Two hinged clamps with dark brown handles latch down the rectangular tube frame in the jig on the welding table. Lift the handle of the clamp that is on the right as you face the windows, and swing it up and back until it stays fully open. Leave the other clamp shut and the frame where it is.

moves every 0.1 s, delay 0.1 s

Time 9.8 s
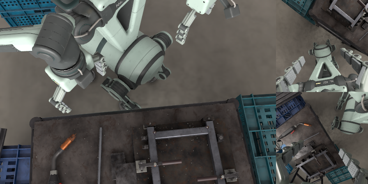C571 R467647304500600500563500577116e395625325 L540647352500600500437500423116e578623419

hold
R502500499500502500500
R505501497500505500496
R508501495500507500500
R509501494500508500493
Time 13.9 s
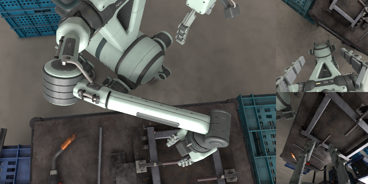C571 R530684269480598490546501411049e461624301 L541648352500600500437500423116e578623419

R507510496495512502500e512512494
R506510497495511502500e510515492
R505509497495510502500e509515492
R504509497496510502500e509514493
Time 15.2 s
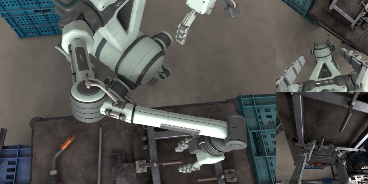C571 R535694265467593484510486401049e473639294 L540647352500600500437500423116e578623419

R499504500
R497510498e497497500
R494515497e495497500
R493517498e493502497
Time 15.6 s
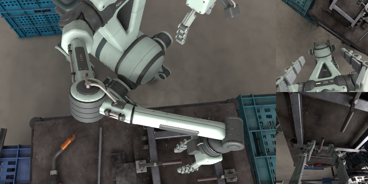C571 R534696265467593484509486401049e472638294 L540647352500600500437500423116e578623419

R493520498
R493520497
R493517497
R495513498
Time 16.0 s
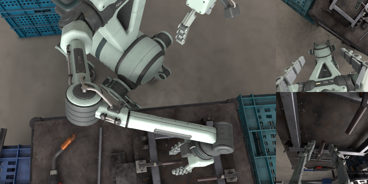C571 R531705264467593484510486401049e469640293 L540647352500600500437500423116e578623419

R497509498
R498505499
R499502500
hold
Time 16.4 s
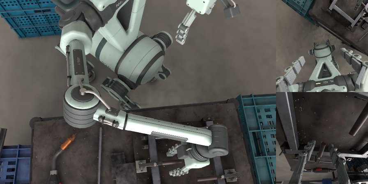C571 R530708263467593484510486401049e468642292 L541647352500600500437500423116e578623419

R500500500500500500460
R500500500500500500460
R500500500500500500460
hold
R500500500500500500460
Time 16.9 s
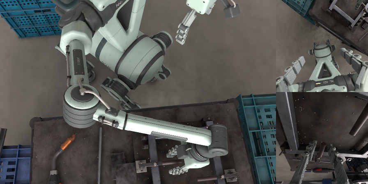C571 R530708263467593484510486401028e467642292 L541647352500600500437500423116e578623419

hold
hold
hold
hold
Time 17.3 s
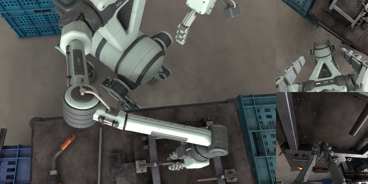C571 R530708263467593484509486401012e467642292 L541648352500600500437500423116e578623419

hold
R500499500500500499500
R499497500500500497500
R499495501500500495500
R499492501500500493500
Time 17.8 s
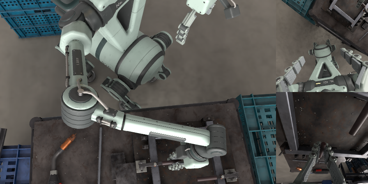C571 R530708263470594484509486401012e466641292 L541648351500600500437500423116e578623419

R498488500501500491500
R497484500501501490500
R495481499500501489500e473491501
R494477499500501488500e470491502
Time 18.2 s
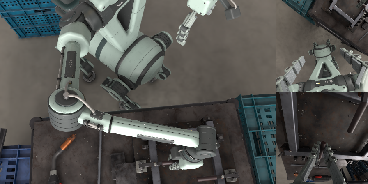C571 R530708263483598486508487401012e459642290 L541648351500600500437500423116e578623419

R493473499501502487500
R492471498501503485500
R491468498501503484500
R491468497497503483500
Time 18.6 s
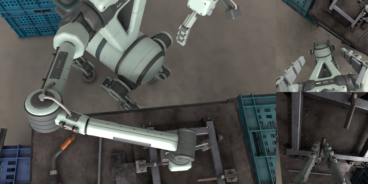C571 R528703263506599490507490401014e441643290 L541648351500600500437500423116e578623419

R491468496499503483500
R491469495499504483500
R491482498502501484500
R493494498502500489500
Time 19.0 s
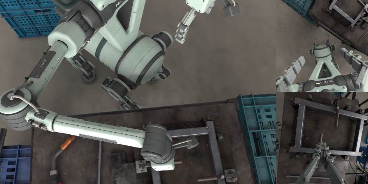C571 R525693263528595489502488401000e428646291 L540647352500600500437500423116e578622419

R496496500501500495500
hold
hold
R501500502497501501514
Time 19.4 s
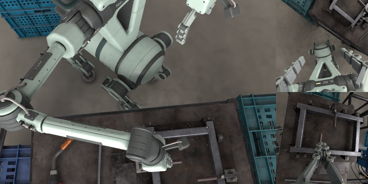C571 R523692262535593490501489401000e421651292 L541648352500600500437500423116e578623419

R502499504494502502512
R503499505493502503500
R504501505493502504518
R504501506491502504500
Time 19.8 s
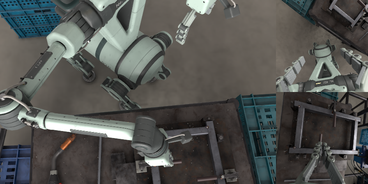C571 R524692264531593481499481402009e422649292 L540648352500600500437500423116e578623419

R503501507490503505512
R503501506490503505500
R505502506489503505510
R505503506489503505500
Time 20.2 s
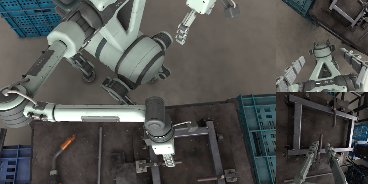C571 R526692267522591464496464407029e428643293 L540648352500600500437500423116e578623419

R505503507488504505507
R505503506488504505500e520488501
R505503506488503506504
R505505505488503506500
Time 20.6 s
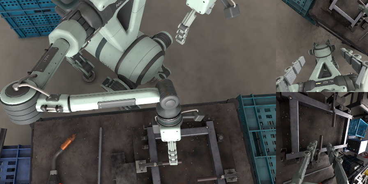C571 R528694269514585449495449414038e434638293 L540647352500600500437500423116e578623419

R506506505487504506500
R506506504487504506500
R505505505488503505500
R504505504488503505500 L500500500
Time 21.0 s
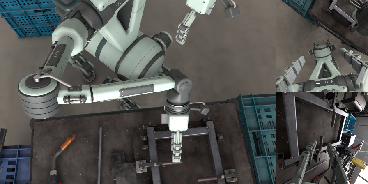C571 R531696271503574433496433426040e446632295 L541648352500600500437500423116e578623419

R505506503488504506500
R505507502488504506500e532497505
R503506501489503505500
R503506500490503504500e525505502
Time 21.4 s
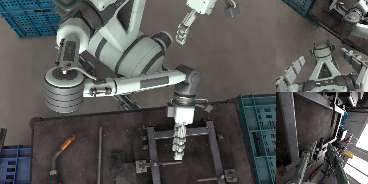C571 R533699272493561421499421439040e460628298 L541648352500600500437500423116e578623419

R503505500490503504500e522517495
R503505499491503504500e518526489
R502505498492502504500e515527489
R501505497492502504500e512524491
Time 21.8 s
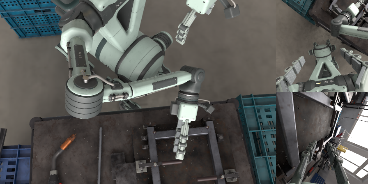C571 R534701272486548414502413451040e470635296 L541647352500600500437500423116e578623419

R500505496494502503500e509520493
R500504493496501502500
R499504490
R498506488e496496501
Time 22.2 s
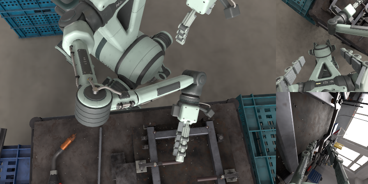C571 R534703270482540410504409458040e474643293 L541648352500600500437500423116e578622419

R497507486e496496501
R497506486
R497506487
R497505490
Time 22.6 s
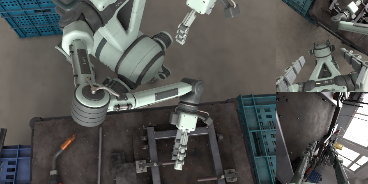C571 R533706264482540410504409458040e472642293 L540648352500600500437500423116e578623419

R498504492
R499502495
R500501498
hold
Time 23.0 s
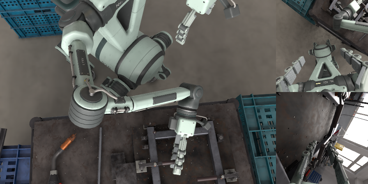C571 R532707261482541410504409458040e471643292 L541648352500600500437500423116e578623419

R500500500500500500460
hold
hold
hold
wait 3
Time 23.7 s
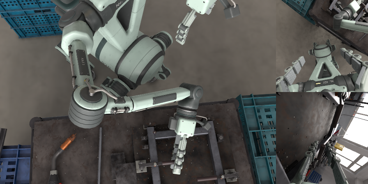C571 R532707261482541410504409458023e471643292 L541648352500600500437500423116e578623419

hold
hold
hold
hold
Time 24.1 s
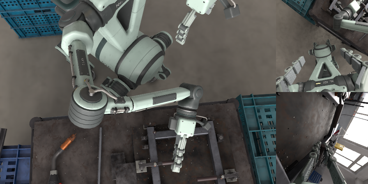C571 R532707261482541410504409458011e471643292 L541648352500600500437500423116e578623419

hold
R500499500500500499500
R500498500
R500496500500500497500
R500495500500500496500
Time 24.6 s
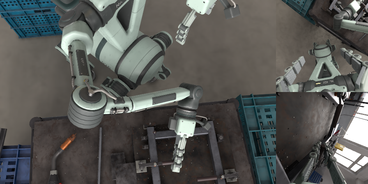C571 R532707261483541411503409458011e470643292 L541648351500600500437500423116e578623419

R499493499500500496500
R499492499500500495500e494492502
R499490499500501495500e495490503
R499489499500502495500e495491503
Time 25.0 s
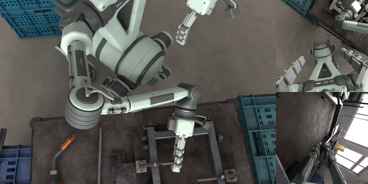C571 R532707261486543411500410457011e469642292 L541648351500600500437500423116e578623419

R499488499500502494500e494493502
R499487499
hold
R499487499498502496500
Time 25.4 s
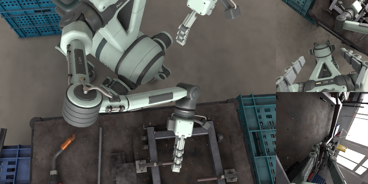C571 R532707261487544411498410456011e468640293 L541648351500600500437500423116e578623419

hold
hold
R499486499499502496500
R498485499499502495500
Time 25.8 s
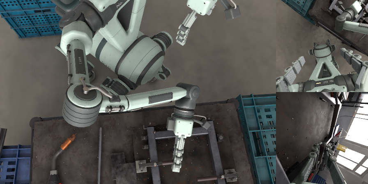C571 R532707261487544411497410456011e467640293 L541648351500600500437500423116e578623419

R498484499499502495500
R498484499499502495500
R498483499
hold
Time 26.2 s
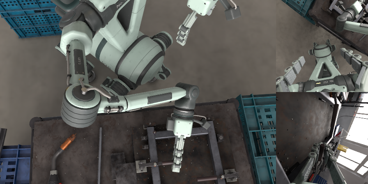C571 R532707261488545411495411455011e467640292 L541648351500600500437500423116e578623419

hold
R498482499498502496500
R498482499499502495500
R498481499499502494500
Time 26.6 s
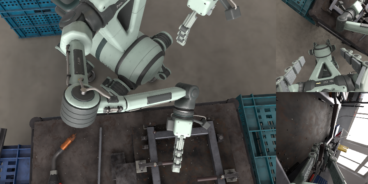C571 R532707261489545412494411455011e466640292 L541648351500600500437500423116e578623419

R497480499498501494500
hold
hold
R498483499498502497500
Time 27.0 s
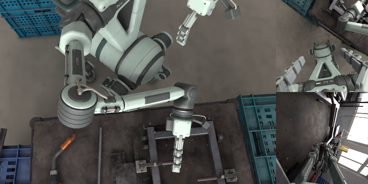C571 R532706261490546412491411455011e465640292 L541648351500600500437500423116e578623419

hold
hold
R497483498498502496500
R497482498
R496482499499502495500
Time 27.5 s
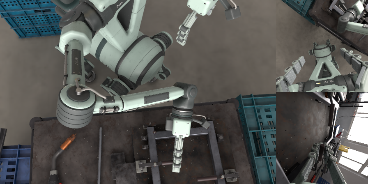C571 R532706261491546412489411455011e464640292 L541648351500600500437500423116e578623419

R496482499499502495500
R496483499498502496500
R497485498498502497500
R498487498498502498500
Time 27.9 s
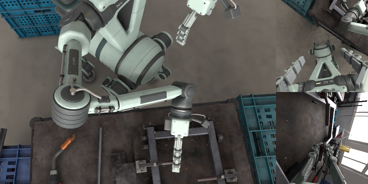C571 R532704260494547412484412454011e461639292 L541648351500600500437500423116e578623419

hold
hold
hold
R498489499499501498500
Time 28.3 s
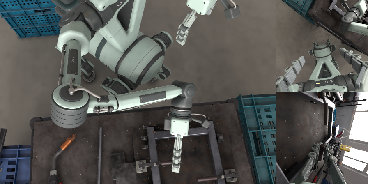C571 R531703260493547412483413455011e461639292 L541648351500600500437500423116e578623419

R498487499499501497500
R497487499499501496500
R497488499499500495500
R498491499500499494500
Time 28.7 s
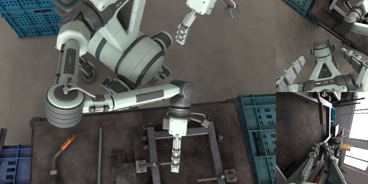C571 R530700260495547412477414455011e458639292 L541648352500600500437500423116e578623419

R498492500500500494500
R498491500500500493500
R497490500500500493500
R496490500500500491500
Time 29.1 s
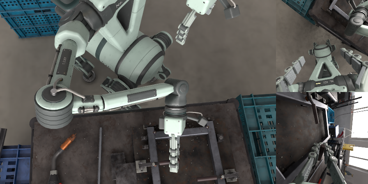C571 R529697260501548412467417454011e452639291 L541648351500600500437500423116e578623419

R495488500501500490500e481496502
R494488500501500489500e479495503
R493487500501500488500
R491487499501500487500
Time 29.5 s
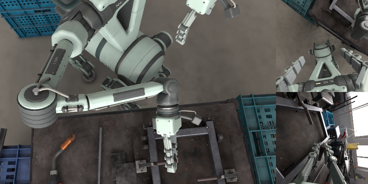C571 R527693260510549413453425452011e443639291 L541648351500600500437500423116e578623419

R490486498501500486500
R489487498501500486500
R488487497501501486500
R487489498501501486500
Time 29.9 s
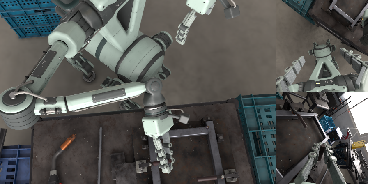C571 R522688259522548415438439450011e429645292 L541648351500600500437500423116e578623419

R486490498500501485500
R486491499501501486500
R486492500501500486500
R487493500501500487500
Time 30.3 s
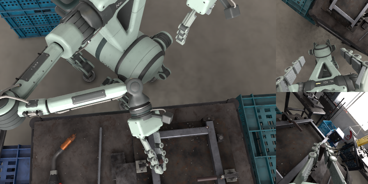C571 R516684259534542416424460449011e411658294 L541648351500600500437500423116e578623419

R488495500501501488500
R488495500501501488500
R487496500501501487500
R487496500501501488500
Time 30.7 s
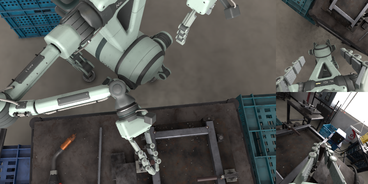C571 R511682258540537416418475449011e404667297 L541648351500600500437500423116e578623419

R489497500501500490500
R491498500501500492500
R492499500501500493500
R494499500501501496500
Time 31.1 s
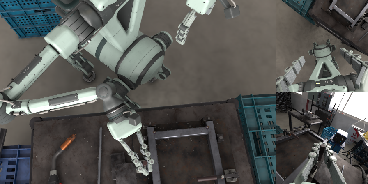C571 R507682258546531417415489449011e396679301 L541648351500600500437500423116e578623419

R496499500501501498500
hold
hold
hold
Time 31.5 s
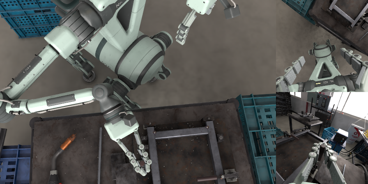C571 R506681258547530417414493449011e394683303 L541648351500600500437500423116e578623419

R496500500500500498500
R493500500500500495500
R491500500500500493500
R492500500501500494500
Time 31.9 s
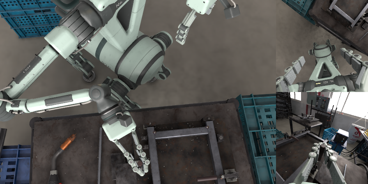C571 R504681258549527417414498449011e392687305 L541648351500600500437500423116e578623419

R495500501
R498500501500501500500
hold
hold
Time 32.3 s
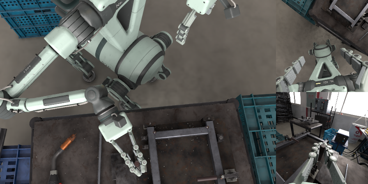C571 R502681257550525417414503449011e390692308 L541648351500600500437500423116e578623419

R496500501500500498500e496504505
R493501500500500495500
R491501500501500493500
R492501500501500494500
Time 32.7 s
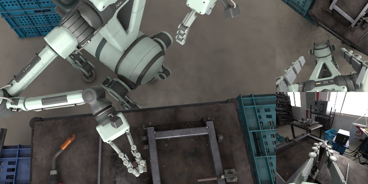C571 R501682257552522417414508449011e389694310 L541648352500600500437500423116e578623419

R495501501
R498500501500501500500
hold
R499500501
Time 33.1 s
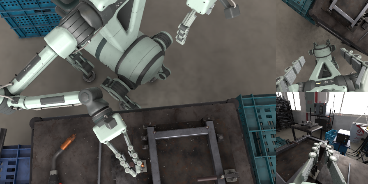C571 R499682257552520417415513449011e387699314 L541648351500600500437500423116e578623419

hold
R496501501500500498500
R493502501501500495500
R492502501501500494500
R493502501501500494500
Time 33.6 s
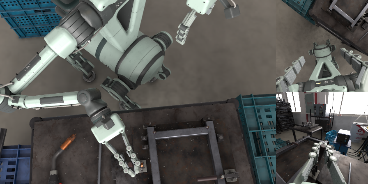C571 R498682257554518417416518449011e386702316 L541648351500600500437500423116e578623419

hold
R498500502
hold
hold
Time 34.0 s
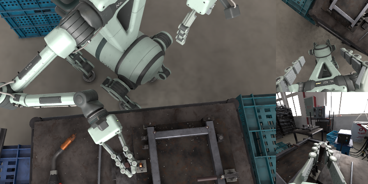C571 R496683257555515418417523449011e385707320 L541648351500600500437500423116e578623419

R496501501501501498500
R494502500501501495500
R493503500501500493500e495513515
R492504500501500494500
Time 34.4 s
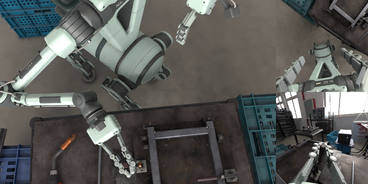C571 R495683257556511418419529449011e384710323 L541648352500600500437500423116e578623419

R492504500501501496500
hold
R492505500
hold
